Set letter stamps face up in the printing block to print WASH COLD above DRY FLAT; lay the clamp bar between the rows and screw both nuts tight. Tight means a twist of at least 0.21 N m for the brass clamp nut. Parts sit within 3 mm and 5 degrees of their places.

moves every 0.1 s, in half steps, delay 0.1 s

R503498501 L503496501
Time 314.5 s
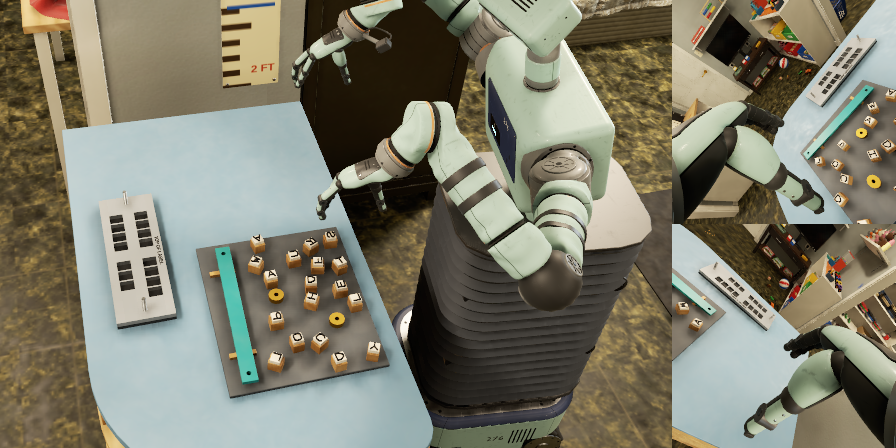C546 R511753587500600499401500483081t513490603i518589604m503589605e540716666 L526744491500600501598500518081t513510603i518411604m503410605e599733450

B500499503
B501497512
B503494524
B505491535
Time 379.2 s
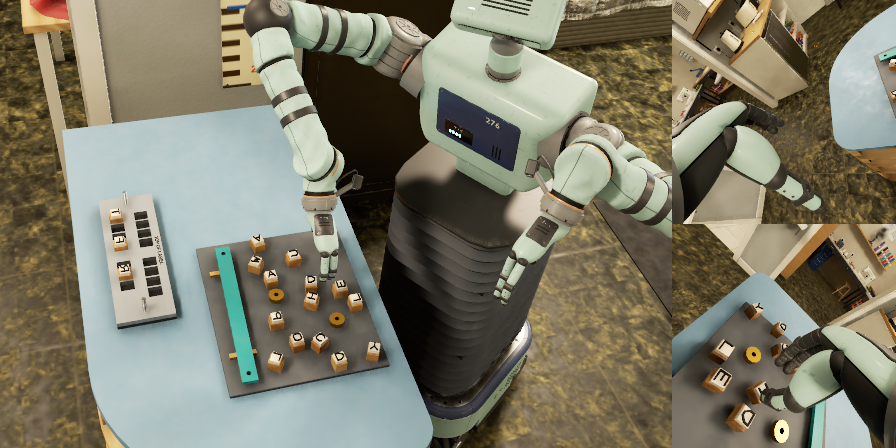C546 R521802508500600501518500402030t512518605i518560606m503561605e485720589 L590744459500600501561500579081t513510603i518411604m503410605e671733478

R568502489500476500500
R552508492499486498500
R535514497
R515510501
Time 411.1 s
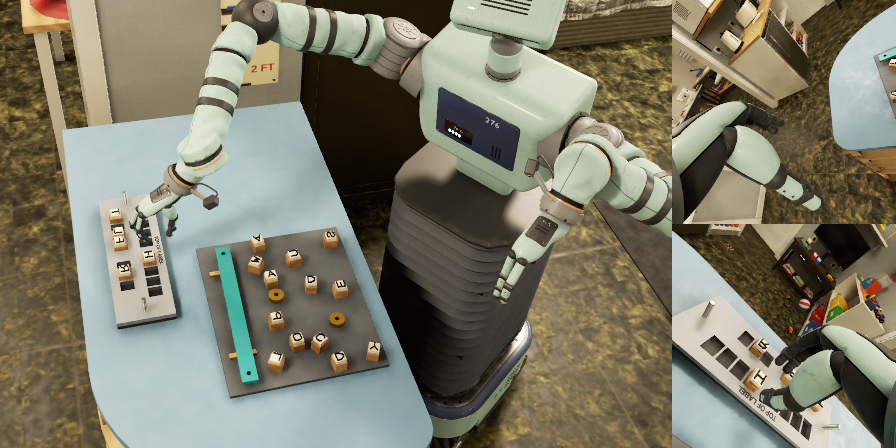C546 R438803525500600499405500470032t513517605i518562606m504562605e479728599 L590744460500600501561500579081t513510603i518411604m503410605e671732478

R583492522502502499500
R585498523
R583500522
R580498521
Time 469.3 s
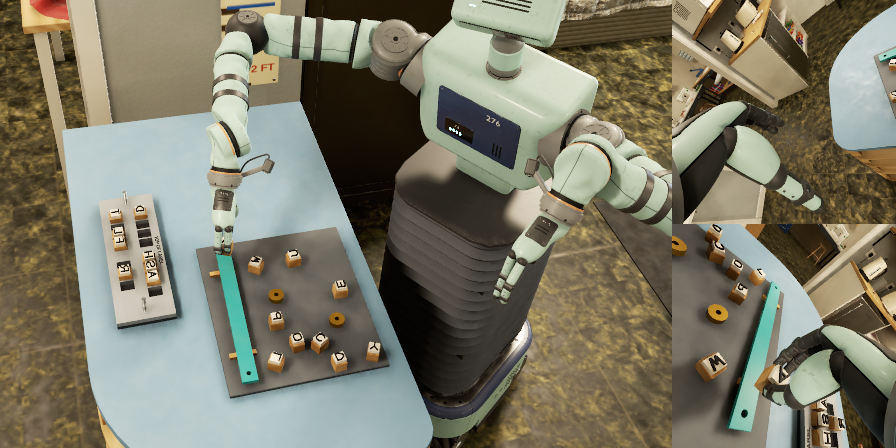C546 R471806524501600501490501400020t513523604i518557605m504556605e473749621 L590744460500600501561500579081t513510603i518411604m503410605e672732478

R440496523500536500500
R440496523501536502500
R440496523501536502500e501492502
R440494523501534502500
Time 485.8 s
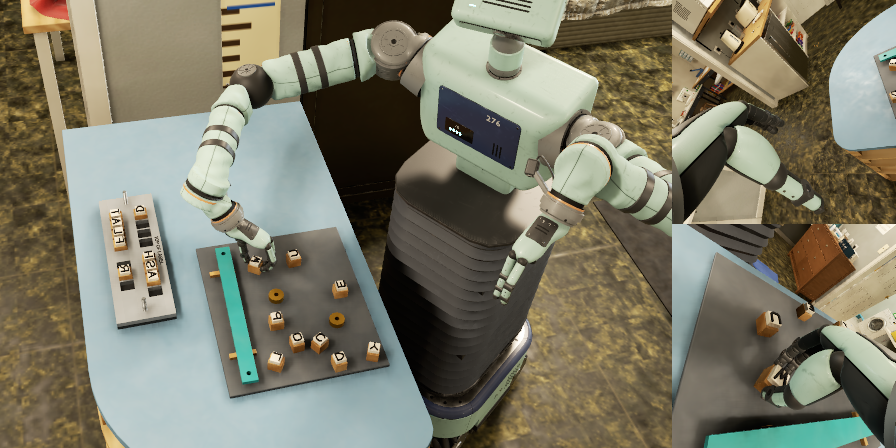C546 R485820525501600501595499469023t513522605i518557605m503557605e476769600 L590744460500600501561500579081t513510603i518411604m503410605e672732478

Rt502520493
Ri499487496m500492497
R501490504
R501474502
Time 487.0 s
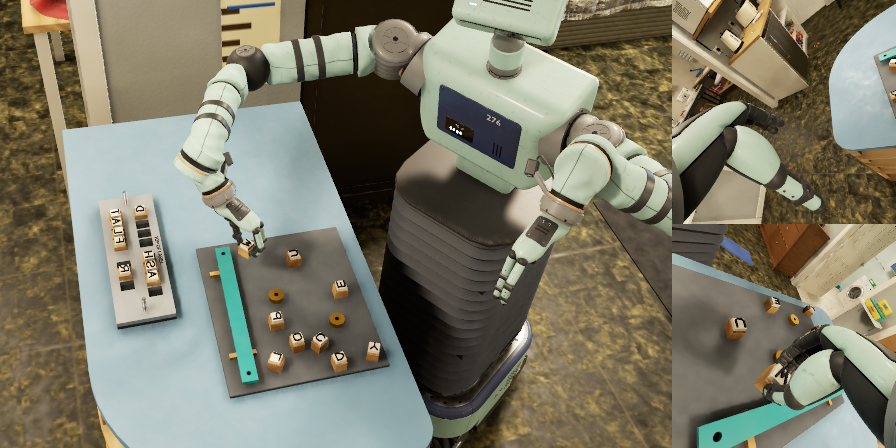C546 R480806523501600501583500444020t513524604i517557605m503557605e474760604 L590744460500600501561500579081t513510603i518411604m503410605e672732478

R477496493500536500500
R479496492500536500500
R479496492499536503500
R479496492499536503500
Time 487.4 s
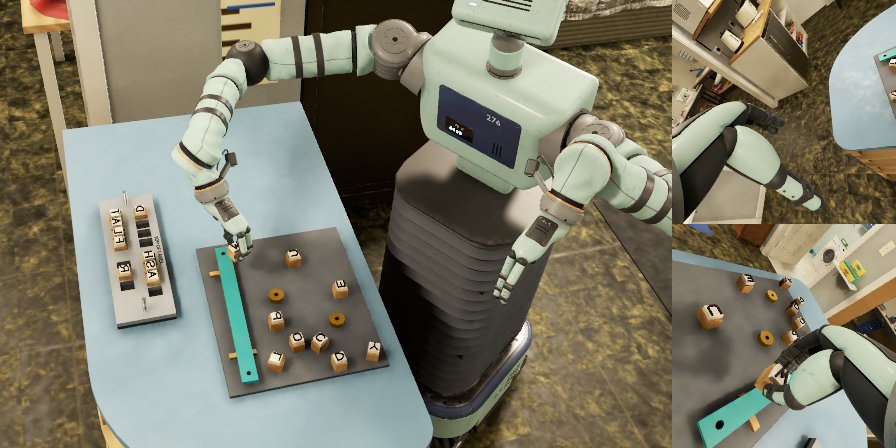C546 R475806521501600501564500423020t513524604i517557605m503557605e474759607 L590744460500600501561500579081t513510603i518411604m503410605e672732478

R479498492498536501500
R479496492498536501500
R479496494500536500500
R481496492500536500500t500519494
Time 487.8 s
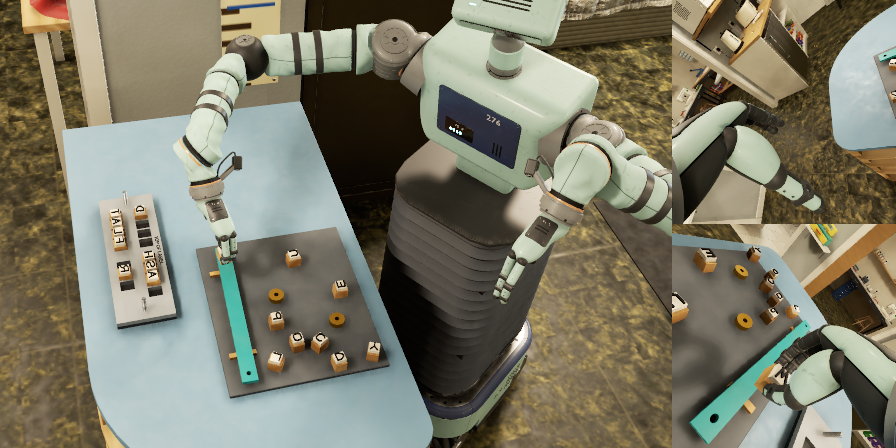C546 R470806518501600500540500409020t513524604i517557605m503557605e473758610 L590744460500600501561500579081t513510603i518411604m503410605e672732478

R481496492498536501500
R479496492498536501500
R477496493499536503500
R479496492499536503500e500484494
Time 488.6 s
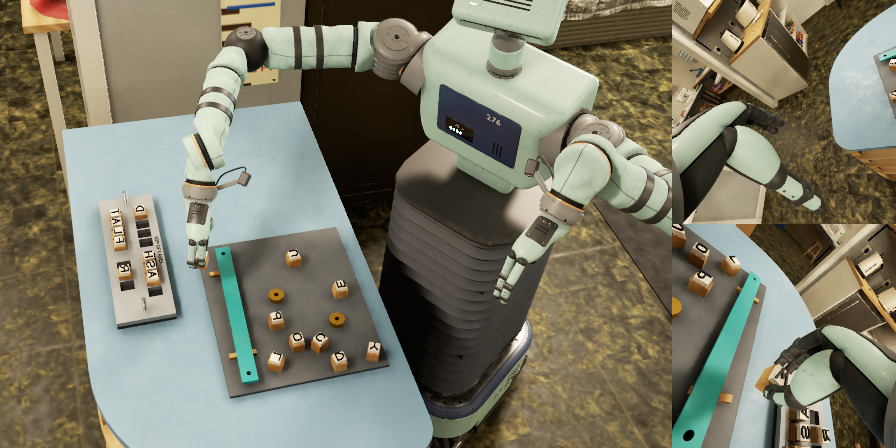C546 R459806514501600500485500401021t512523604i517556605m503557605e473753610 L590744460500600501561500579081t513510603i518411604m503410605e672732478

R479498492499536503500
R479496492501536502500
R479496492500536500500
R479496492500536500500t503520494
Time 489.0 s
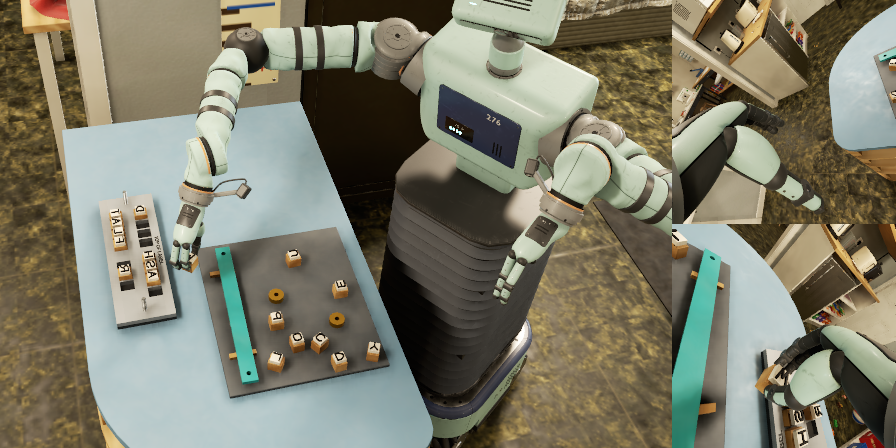C546 R454806512500600500458500409021t512523604i517556605m503557605e474751607 L590744460500600501561500579081t513510603i518411604m503410605e672732478

R479496492500536500500
R477496493499536503500
R479496492499534503500
R479496492500536500500
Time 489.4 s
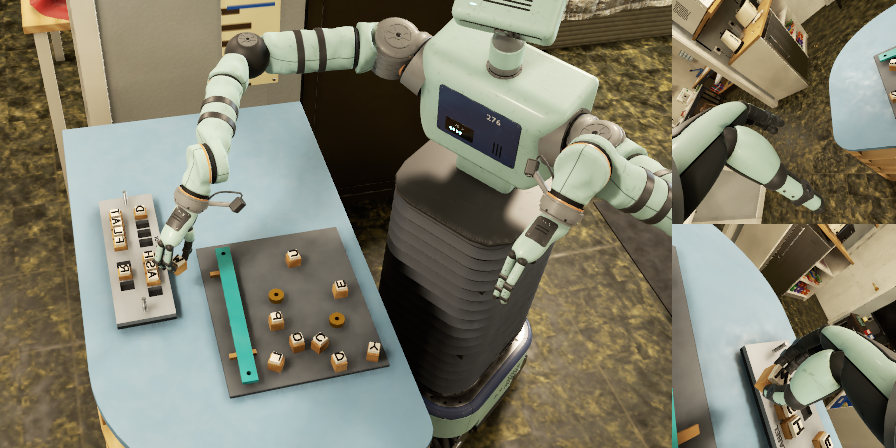C546 R448806509500600499435500424021t512523604i517556605m503557605e474751602 L590744460500600501561500579081t513510603i518411604m503410605e672732478

R481496492500536500500
R478496490501536502500
R478496490501536502500
R481496492499536503500
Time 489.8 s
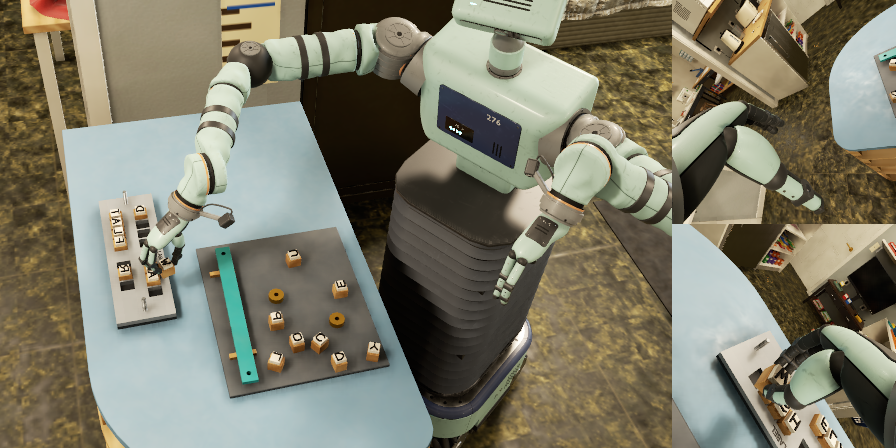C546 R443806507500600500416500445021t512523604i517556605m503557605e476751595 L590744460500600501561500579081t513510603i518411604m503410605e672732478

R481500493498534501500
R482508495500530500500e516504457
R488516495501522502500
R495524497501512502500
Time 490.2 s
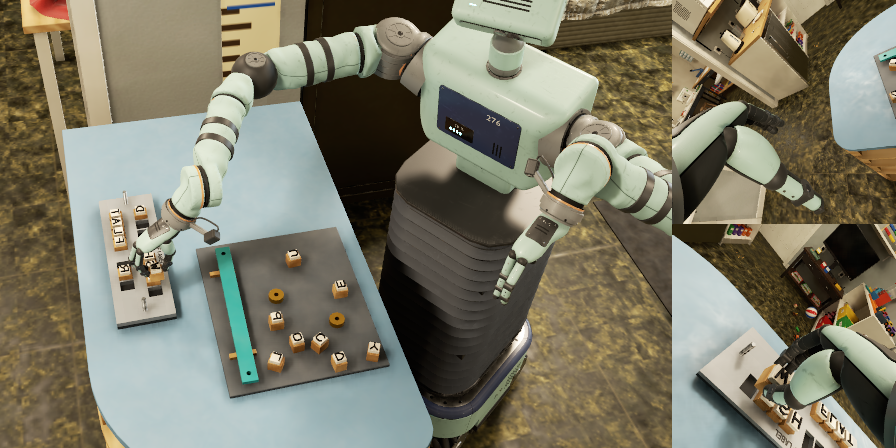C546 R438807505500600499406500467021t512523604i517556605m503557605e479751587 L590744460500600501561500579081t513510603i518411604m503410605e672732478

R499524503
R501518504
R501510504
hold
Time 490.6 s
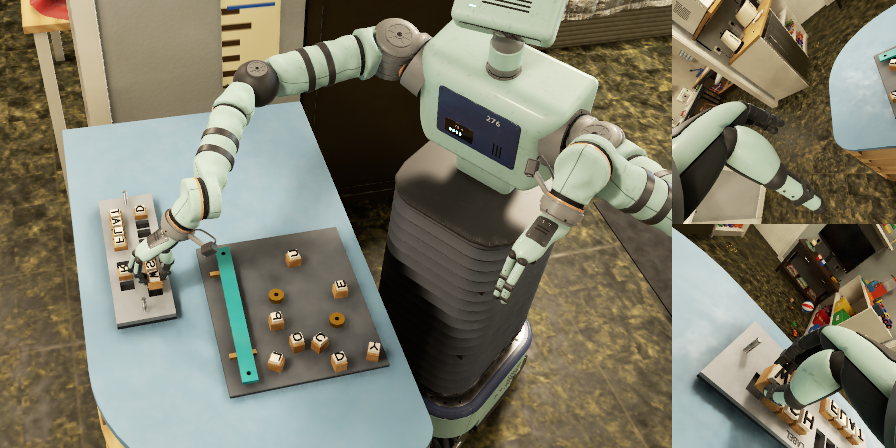C546 R438813505500600500405500470021t512523604i517556605m503557605e480754584 L590744460500600501561500579081t513510603i518411604m503410605e672732478

hold
hold
R501500502
R501506502498498501500
R501510502497496499500
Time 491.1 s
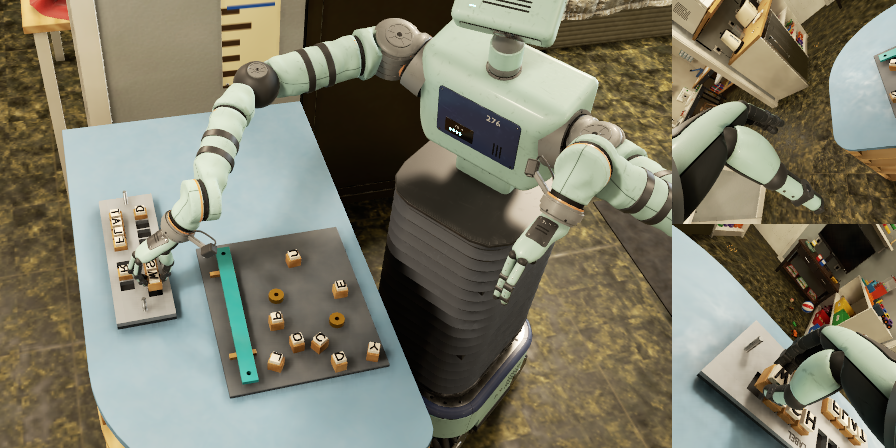C546 R438813505500600499405499470021t512523604i517556605m503557605e480755584 L590744459500600501561500579081t513510603i518411604m503410605e672732478

R501512502
R501510502
R503506501
R503502503
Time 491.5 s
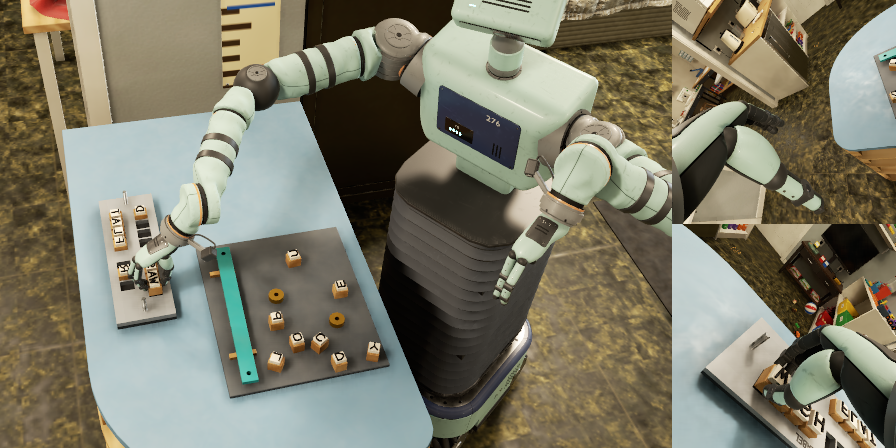C546 R438817505500600499405500469021t512523604i517556605m503557605e480756584 L590744459500600501561500579081t513510603i518411604m503410605e672732478

R501498504
hold
hold
hold
R501496502
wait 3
R501498502
R501500502
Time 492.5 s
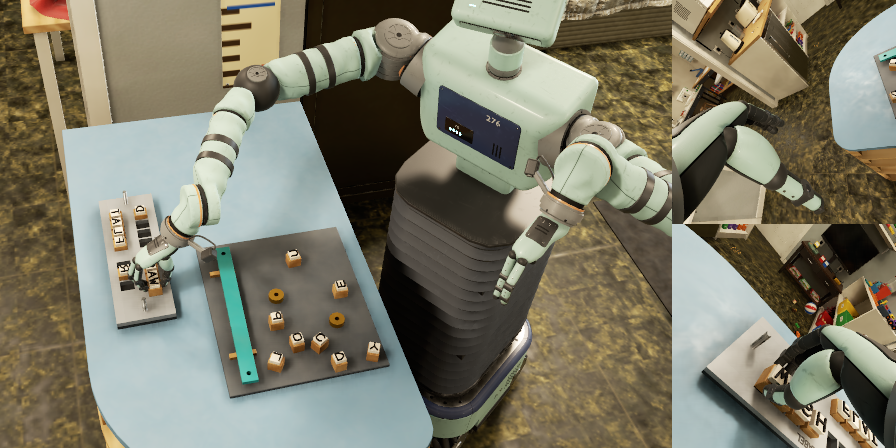C546 R438817505500600499405500469021t512523604i517556605m503557605e480757584 L590744460500600501561500579081t513510603i518411604m503410605e672732478

R501500504
R501500504
hold
R501500502
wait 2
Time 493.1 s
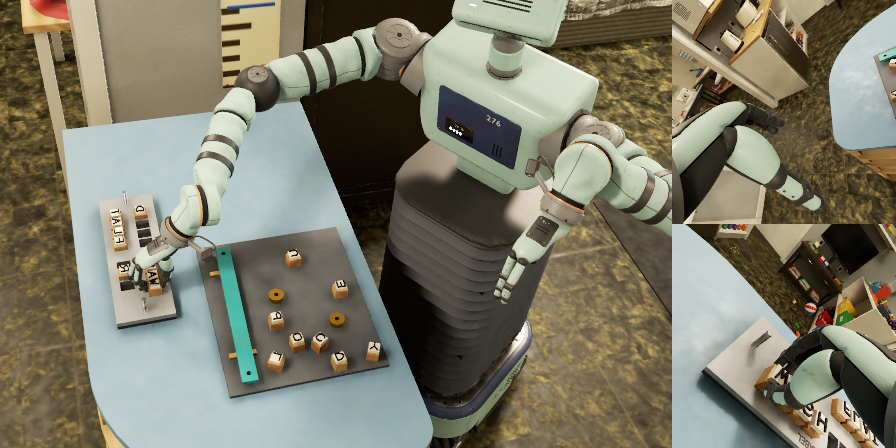C546 R437817505500600499405500469020t513523605i517556605m503556605e481757584 L590744460499600501561500579081t513510603i518411604m503410605e672732478

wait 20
R501498504
hold
R501498504
hold
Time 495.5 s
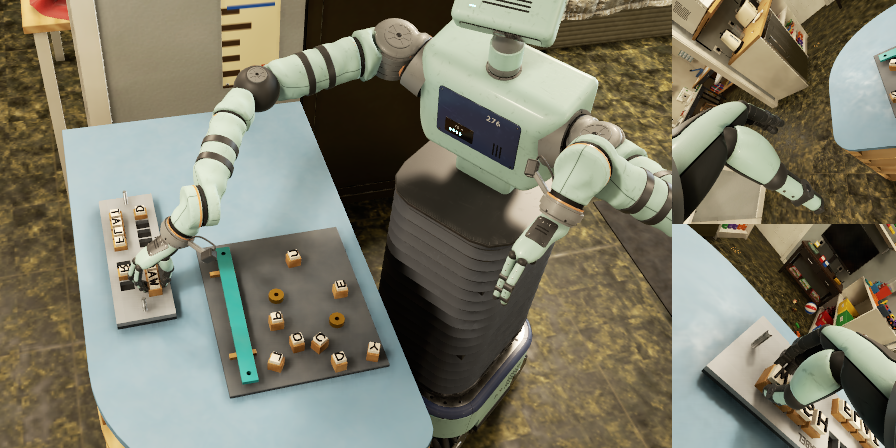C546 R437818505500600499405500469020t513523605i517556605m503556605e480757584 L590744459500600501561500579081t513510603i518411604m503410605e672732478

hold
R503498503
hold
R501500502
hold
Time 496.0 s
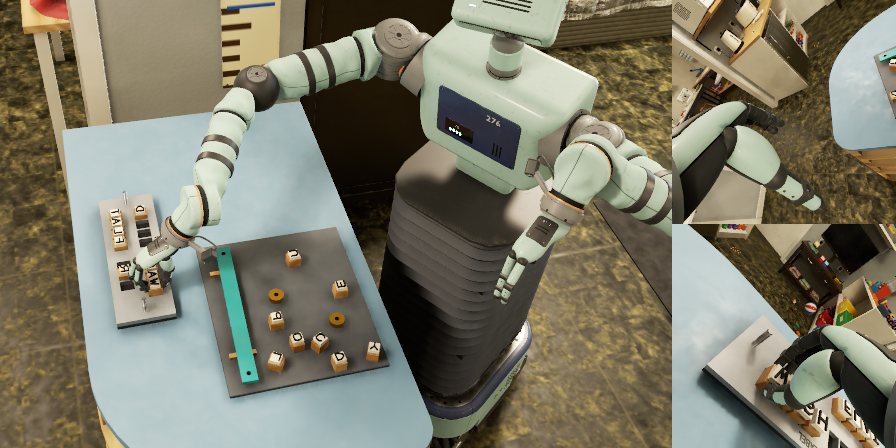C546 R438818505500600499405500469020t513523605i517556605m503556605e480757584 L590744460499600501561500579081t513510603i518411604m503410605e672732478

hold
R501498504
hold
hold
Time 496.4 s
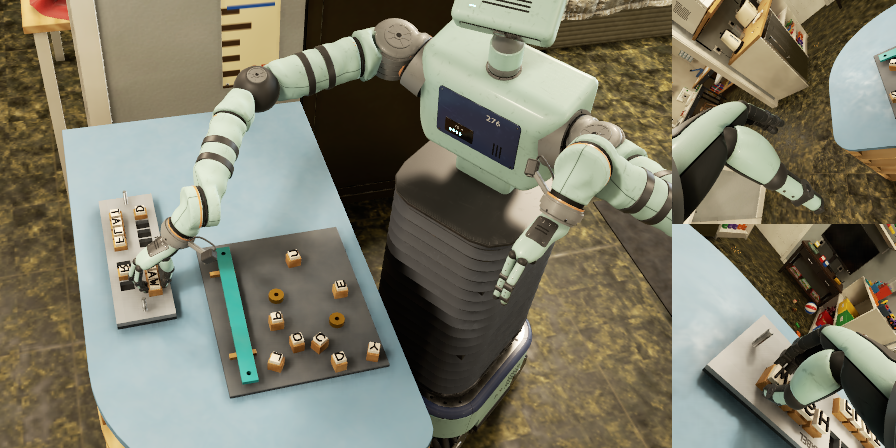C546 R438818505500600499405500469020t513523605i517556605m503556605e480757584 L590744459500600501561500579081t513510603i518411604m503410605e672732478

R503500501
hold
hold
R501498504
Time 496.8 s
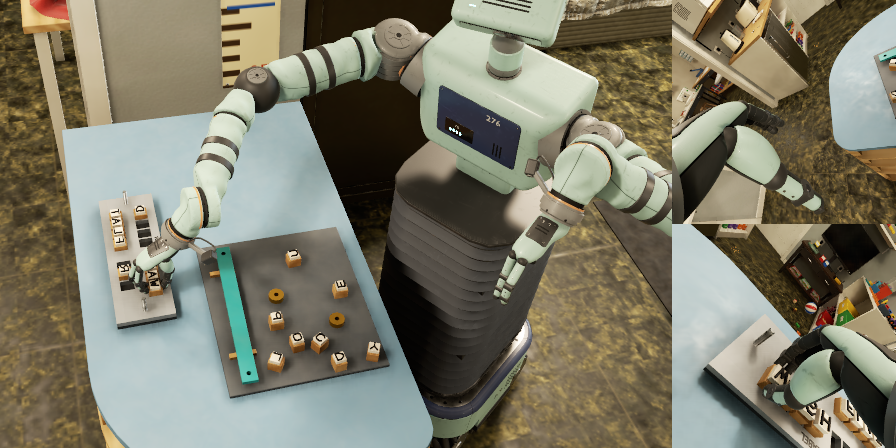C546 R438819505500600499405500469020t513523605i517556605m503556605e481758584 L590744459500600501561500579081t513510603i518411604m503410605e672732478

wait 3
R501498502
hold
R503500501
hold
R501500504
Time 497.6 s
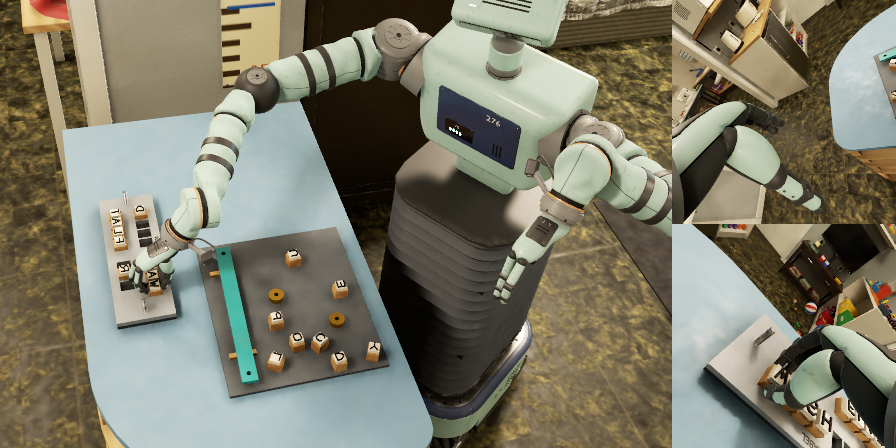C546 R438819505500600499405500469020t513523605i517556605m503556605e481758584 L590744459500600501561500579081t513510603i518411604m503410605e672732478

R501500504
Rt501520493m501493498
R501500502
hold
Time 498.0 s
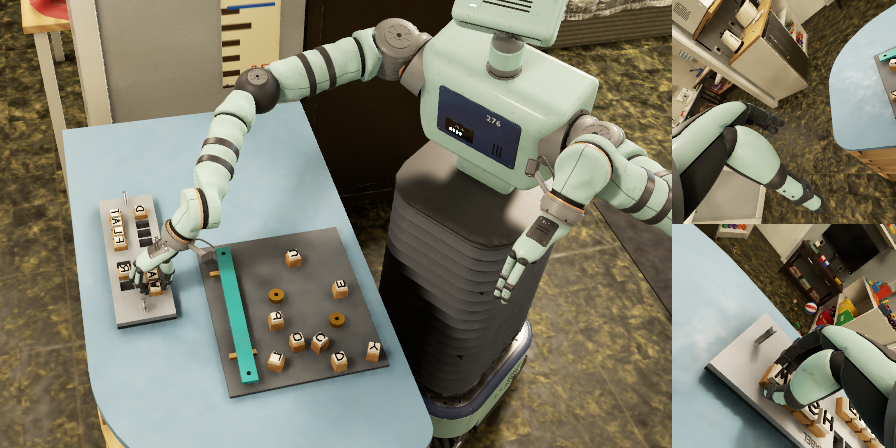C546 R438820505500600499405500469020t513523604i517556605m503557605e481758584 L590744460499600501561500579081t513510603i518411604m503410605e672732478

hold
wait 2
R501498502t500510497i500494498m500496499
Rt501500500i500499500m500499500
Rt500499500i500501500m500501500
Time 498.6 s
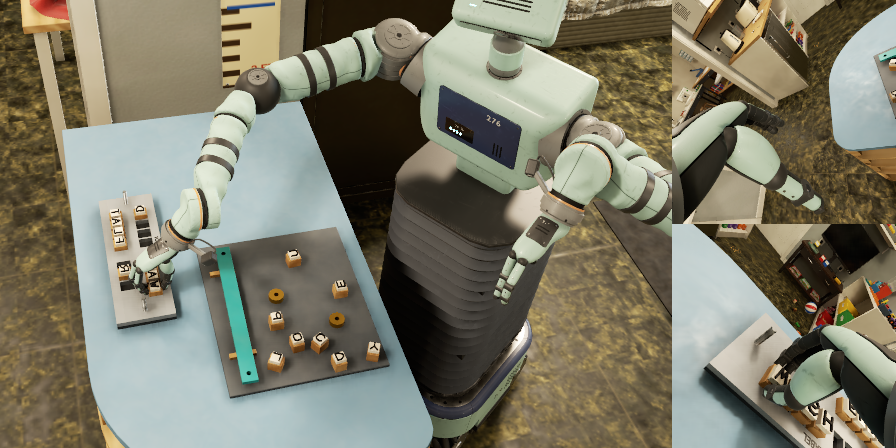C546 R437819505500600499405500469021t512523604i517556605m504557605e481758584 L590744459499600501561500579081t513510603i518411604m503410605e672732478

Rt500499500i500502500m500502500
Rt500499500i500503500m500503500
Rt500498500i500503500m500503500
Rt500497500i500503500
Rt500498500i500501500
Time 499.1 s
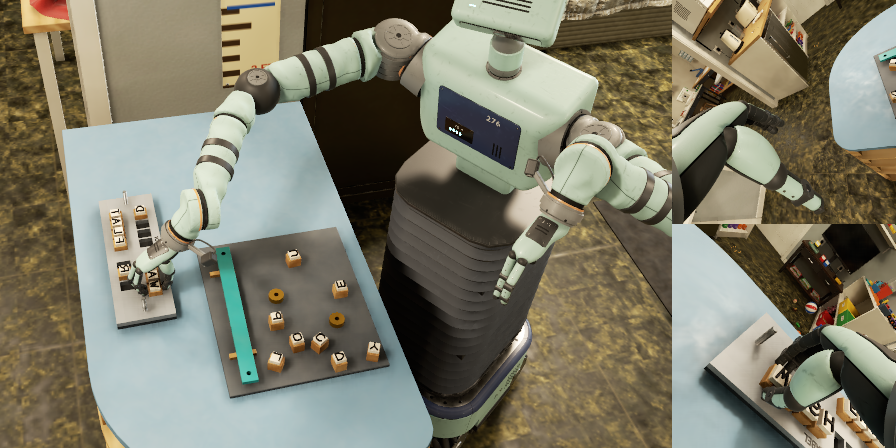C546 R437820505500600499405500469028t512519605i517560605m504560605e481758584 L590744459500600501561500579081t513510603i518411604m503410605e672732478

Rt500498500
hold
R501494504
R503488503
R503482501
R501476502i500501501
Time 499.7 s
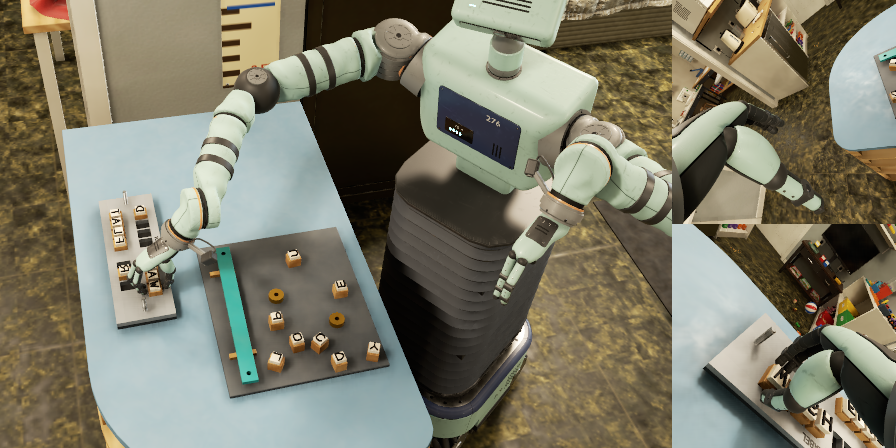C546 R438819505500600499405500469030t512518605i517560605m504561605e481758584 L590744459500600501561500579081t513510603i518411604m503410605e672732478

R501470504
R501468504
R501474504
R501486504
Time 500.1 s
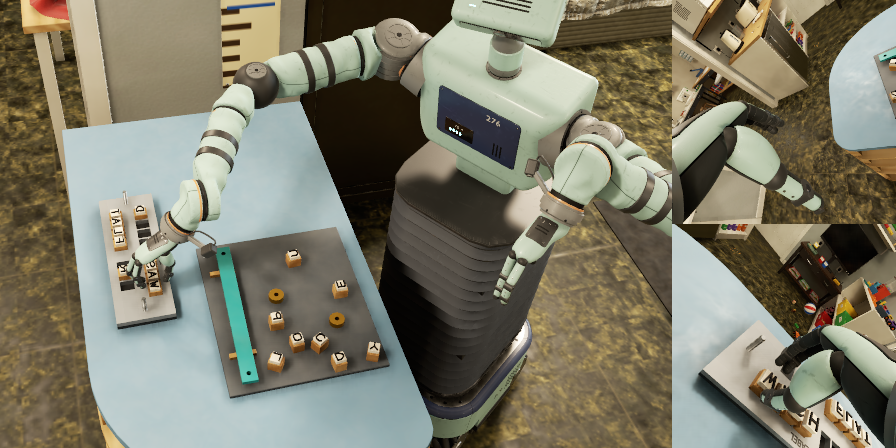C546 R438813505500600499405500469031t512518605i517562606m504561605e480755585 L590744459500600501561500579081t513510603i518411604m503410605e672732478

hold
hold
R506484500
R512468498500498500500
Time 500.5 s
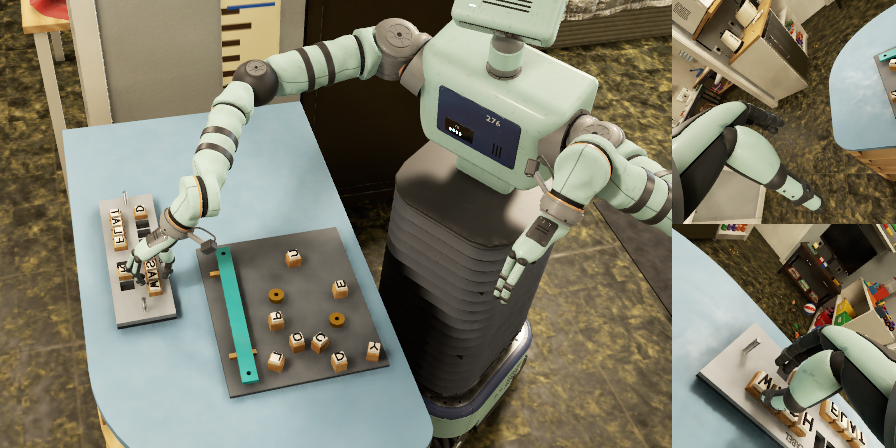C546 R438812505500600499405500469031t512518605i517561606m504561605e480755585 L590744459500600501561500579081t513510603i518411604m503410605e672732478

R522456495500492500500
R533452492500486500500t501498500i500501500m500502500
R543464489502478499500
R546480485500470500500
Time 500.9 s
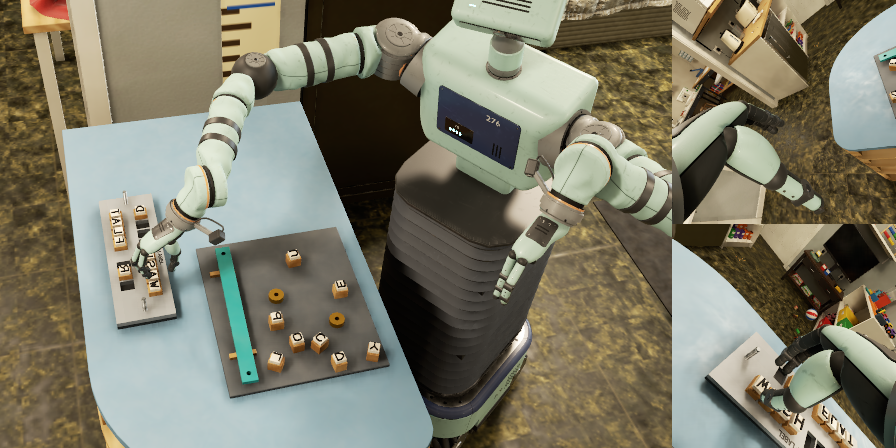C546 R442804503500600499407500463031t512517605i517562606m504561605e479751587 L590744460500600501561500579081t513510603i518411604m503410605e672732478

R547490483500466500500t500499500
R548496485500466500500
R546498485500466500500
R546496487499466498500e500500500
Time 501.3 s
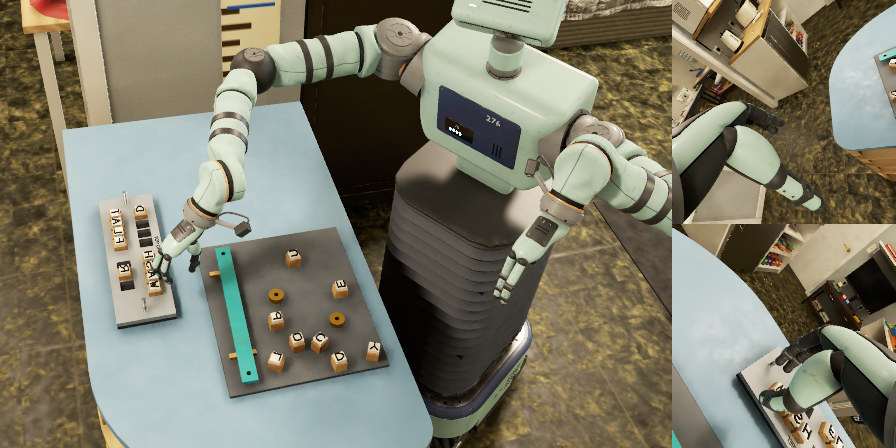C546 R453802499500600499419499441034t513516605i518562606m504563605e478750589 L590744459500600501561500579081t513510603i518411604m503410605e672732478

R546498487499466498500
R546498487500464500500
R546498487500464500500
R544496488500466500500
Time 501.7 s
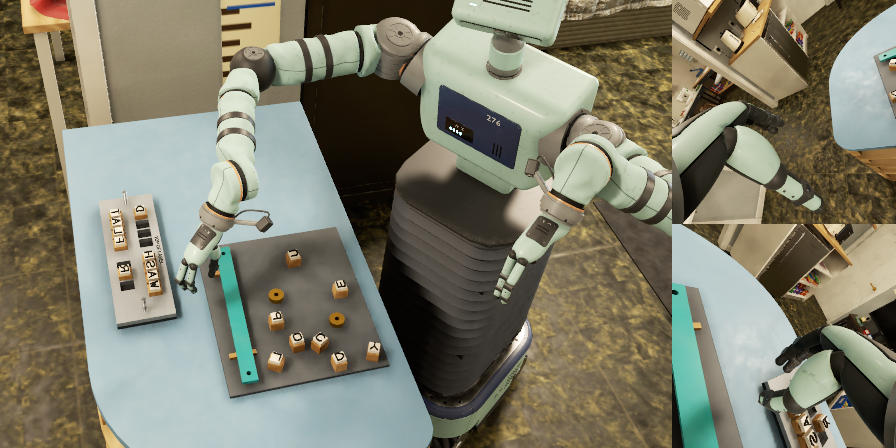C546 R463802496500600499438499422034t513516605i518562606m504563605e478750589 L590744460500600501561500579081t513510603i518411604m503410605e672732478

R546496485499466498500
R546498485499466498500
R546498485500466500500
R546496485500466500500
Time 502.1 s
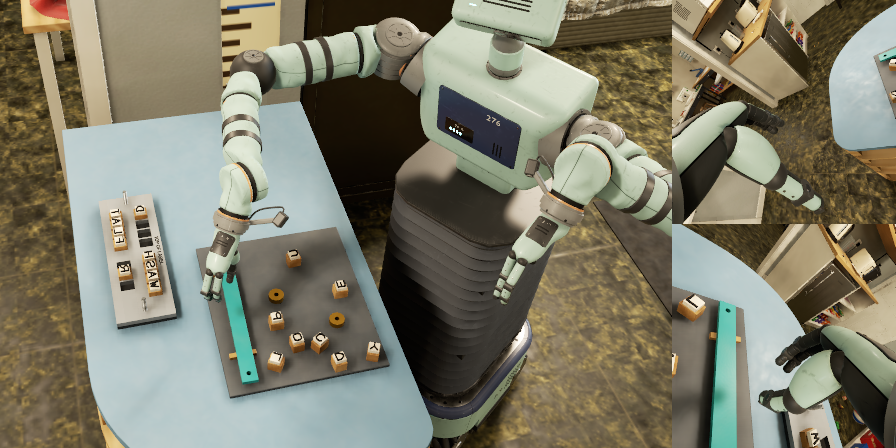C546 R473802492500600500461500408034t513516605i518562606m504563605e478752589 L590744459500600501561500579081t513510603i518411604m503410605e672732478

R548498487499466498500
R548498487499466498500
R544496486500466500500
R542494487500466500500
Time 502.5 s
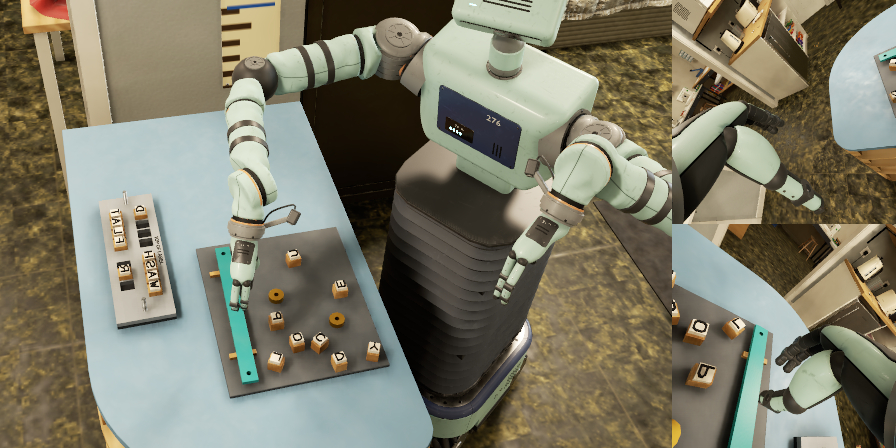C546 R484802488500600500486500401034t513516605i518562606m504563605e480754586 L590744459500600501561500579081t513510603i518411604m503410605e672732478

R544496486499464498500
R544496488499466498500
R544498486500466500500
R546498485500466500500
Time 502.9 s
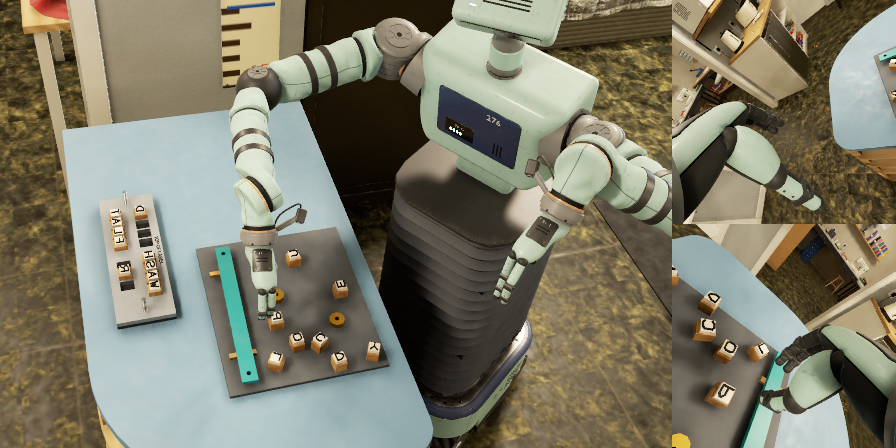C546 R494802485501600500513500401034t513516605i518562606m504563605e482756581 L590744459500600501561500579081t513510603i518411604m503410605e672732478

R546500485500468500500
R544504488500474500500
R537510490500484500500
R527514493
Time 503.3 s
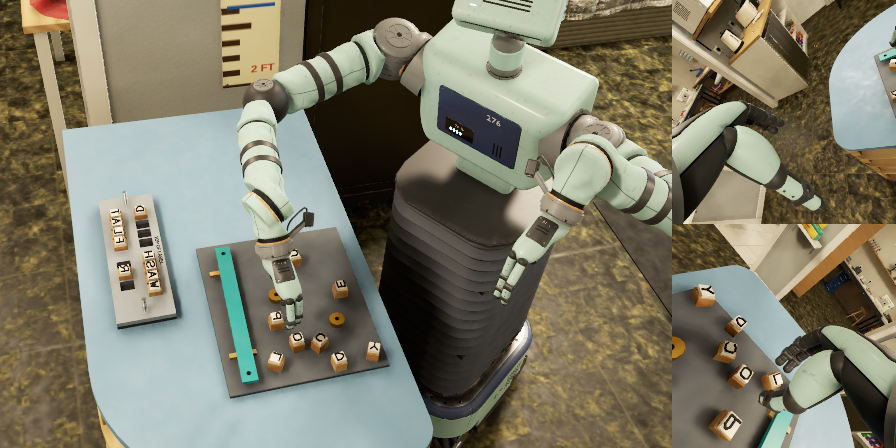C546 R504803481500600501537501407034t513516605i518562606m504563605e486759575 L590744459500600501561500579081t513510603i518411604m503410605e672732478

R515508500500498500500
R505500503
hold
hold
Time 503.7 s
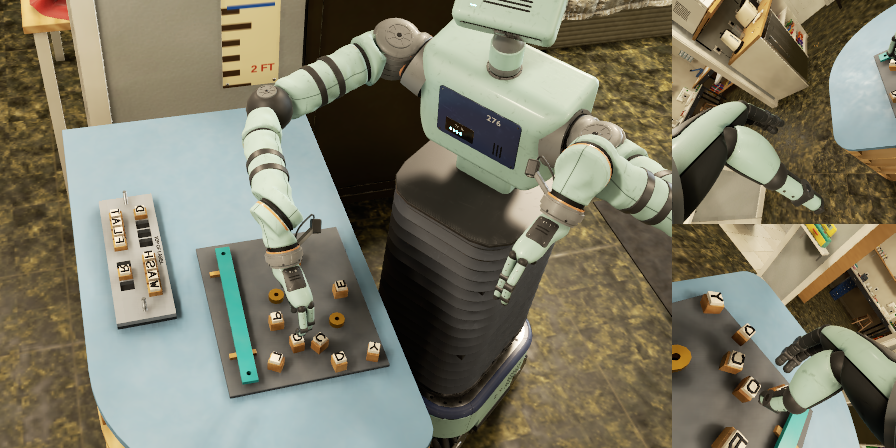C546 R508805480500600501540501408034t513516605i518562606m504563605e488760573 L590744459499600501561500579081t513510603i518411604m503410605e672732478

hold
hold
R499496503
hold
R499496504
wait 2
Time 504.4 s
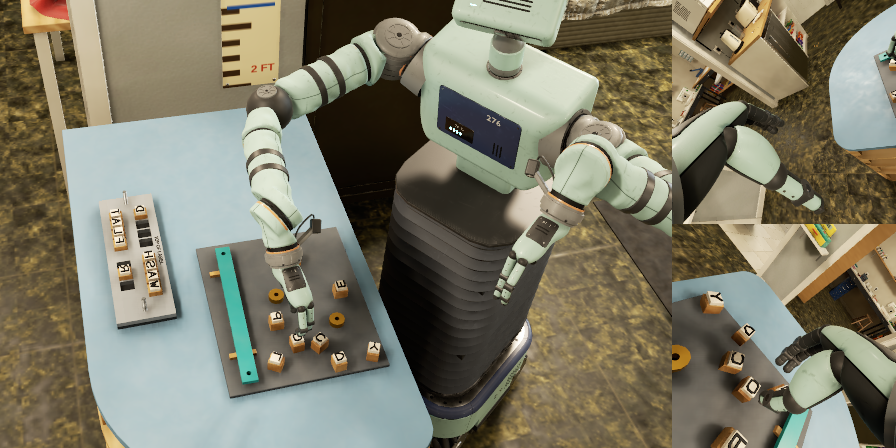C546 R507805480500600501540501408034t513516605i518562606m504563605e487760573 L590744459499600501561500579081t513510603i518411604m503410605e672732478

hold
R501504502
R501512502
R501520502497500499500e503510497
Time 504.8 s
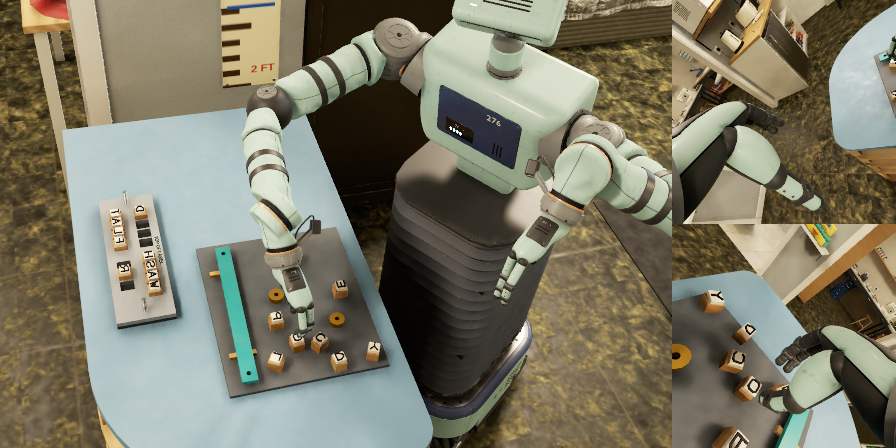C546 R507806480500600501540501408034t513516605i518562606m504563605e488761573 L590744459499600501561500579081t513510603i518411604m503410605e672732478

R500528500
R500532500
R503534501
R503534503
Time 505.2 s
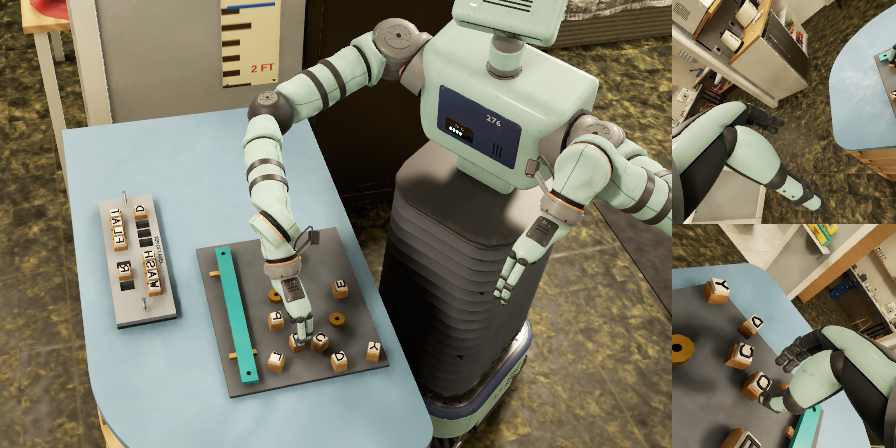C546 R508813479501600500540500408034t513516605i518562606m504563605e488764573 L590744459499600501561500579081t513510603i518411604m503410605e672732478

R501530504
R501522504
R501512504
R501504504
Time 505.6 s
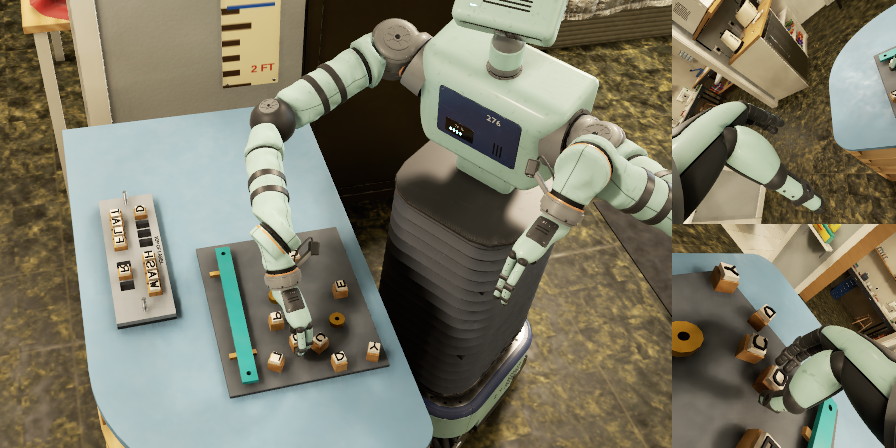C546 R508819479501600500540500408034t513516605i518562606m504563605e489768573 L590744459499600501561500579081t513510603i518411604m503410605e672732478

hold
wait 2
Rt500505500i500493500m500495500
hold
Rt500505500i500493500m500495500
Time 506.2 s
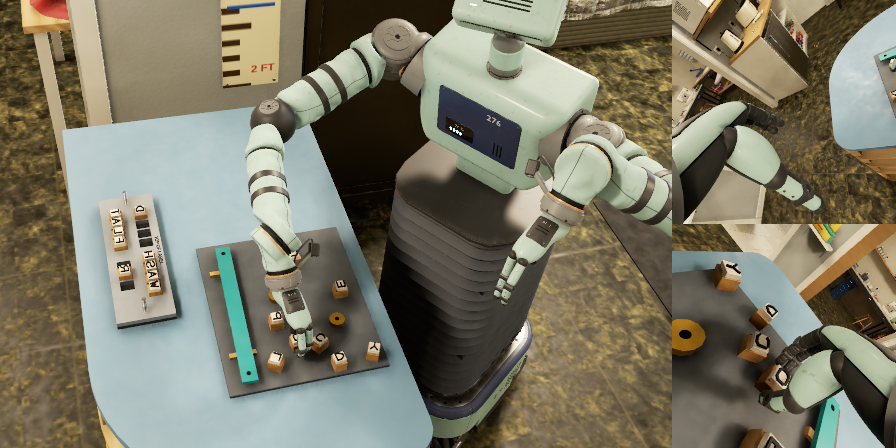C546 R508820479501600500540500408034t513516605i518562606m504563605e489768573 L590744459499600501561500579081t513510603i518411604m503410605e672732478

Rt500505500i500492499m500495500
Rt499500500i500498499m500495500
Rm500495500
Rt500505499i500496499m500499499
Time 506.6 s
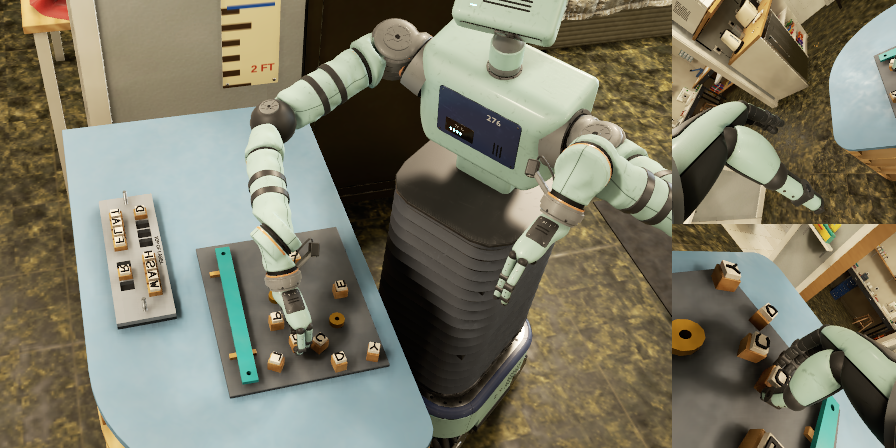C546 R508820479501600500540500408023t513519605i518555606m504556606e489768573 L590744459499600501561500579081t513510603i518411604m503410605e672732478

Rt501514497i500491498m500498499
Rt502522494i500487496m500496498
Rt502523493i499485495m500494497
Rt503522493m500493497
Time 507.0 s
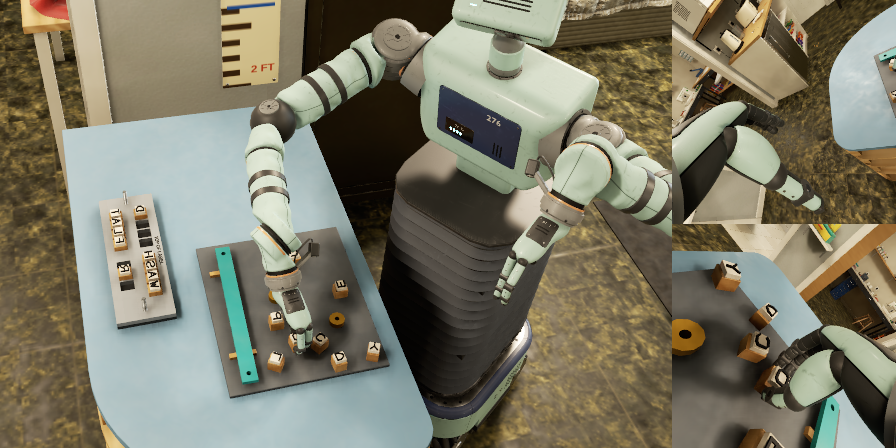C546 R508820479501600500540500408021t512521605i518554605m504555605e489768573 L590744459499600501561500579081t513510603i518411604m503410605e672732478

R499488504
R499474503
R501458504
R504442505500502500500
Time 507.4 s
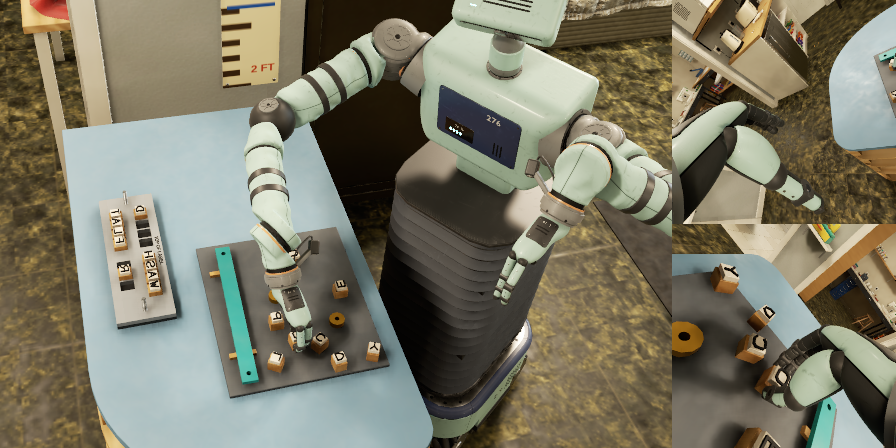C546 R508818479501600500540500408021t513521604i517554605m503555605e489767573 L590744459499600501561500579081t513510603i518411604m503410605e672732478

R492442513500508500500
R467454527500518500500
R449472539500528500500
R444488543502532499500
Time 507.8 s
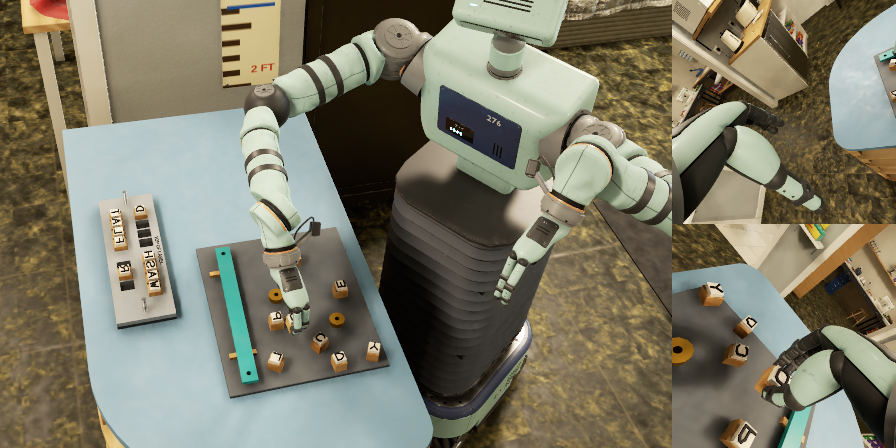C546 R505807482500600500533500406020t513521604i517554606m503555605e485761577 L590744459499600501562500579081t513510603i518411604m503410605e672732478

R443496545502534499500
R442498548500534500500e475482548
R442498548500534500500
R442496548500534500500
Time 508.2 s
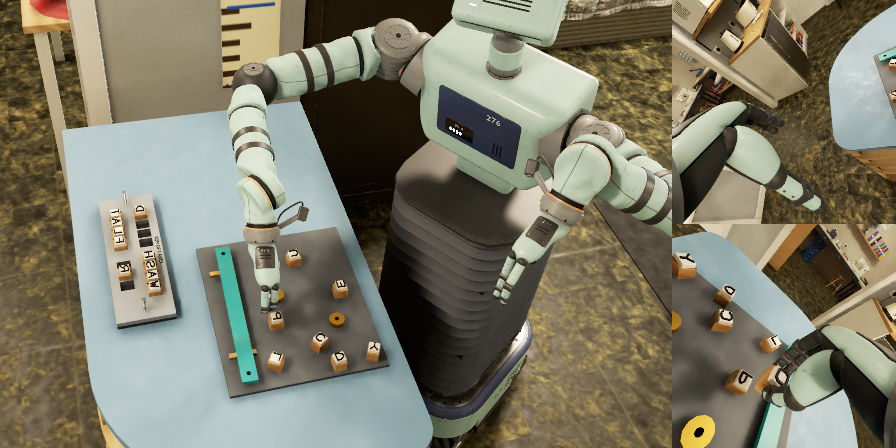C546 R492806492501600500507500400020t513521604i517554606m503555605e479757588 L590744459499600501562500579081t513510603i518411604m503410605e672732478

R444496547500534500500
R446496549502534499500
R446496547502534499500
R446498547500534500500
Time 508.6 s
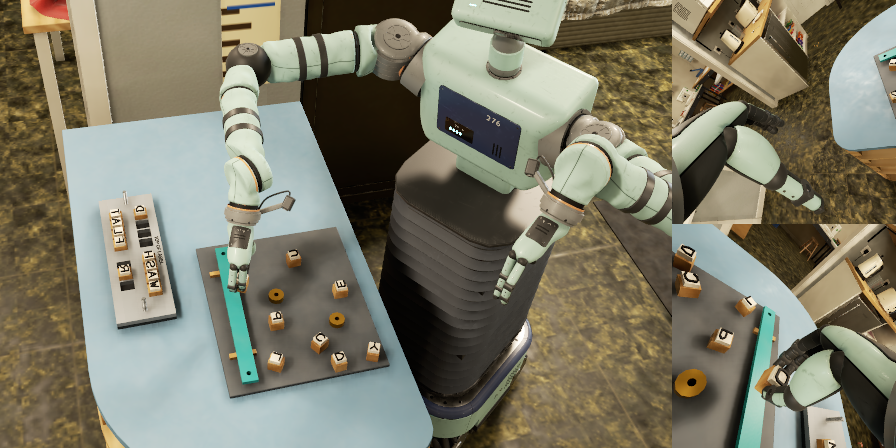C546 R479806502501600500481500402020t513521604i517554606m503555605e475754599 L590744460499600501561500579081t513510603i518411604m503410605e672732478

R446498547500534500500
R445496545500534500500
R443496545501534502500
R443498545503534501500
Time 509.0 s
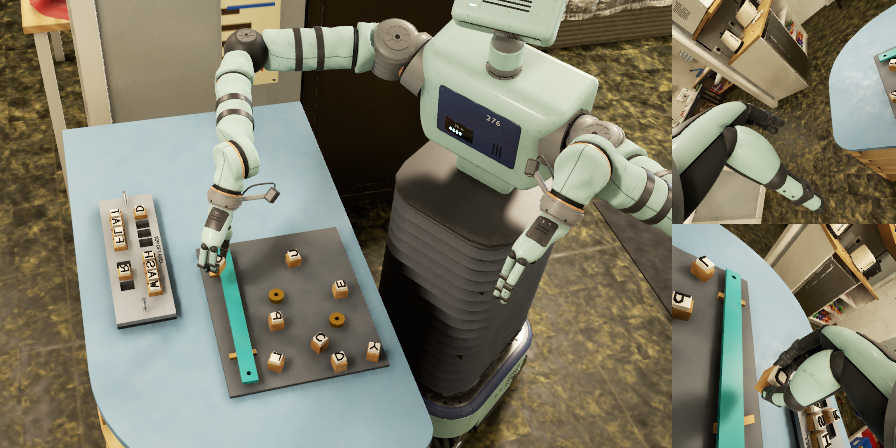C546 R466806512501600499456500410020t513521604i517554606m503555605e473752608 L590744460499600501561500579081t513510603i518411604m503410605e672732478

R442498543502534499500
R442496543500534500500
R442496543501534502500
R446496542501534502500
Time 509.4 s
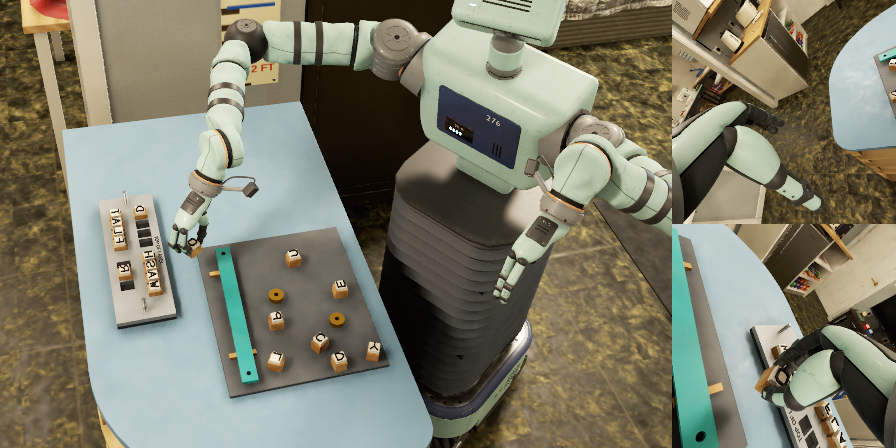C546 R452806522501600500433500425020t513521604i517554606m503555605e473750614 L590744460500600501561500579081t513510603i518411604m503410605e672732478

R447496544501534502500e500490513
R446498547500534500500
R446498547500534500500
R446500547501534502500
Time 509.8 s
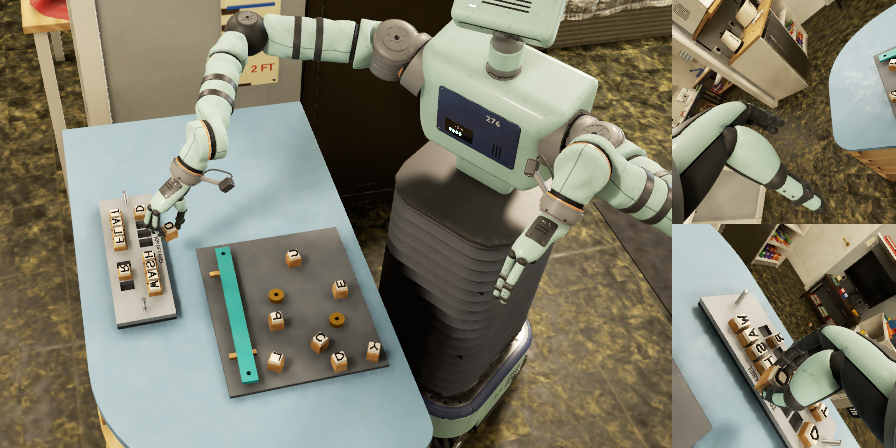C546 R440806531501600499416500445020t513521604i517554606m503555605e473748618 L590744460500600501562500579081t513510603i518411604m503410605e672732478

R449504544501532502500
R455508537500528500500
R469516527500518500500
R487524512501508502500
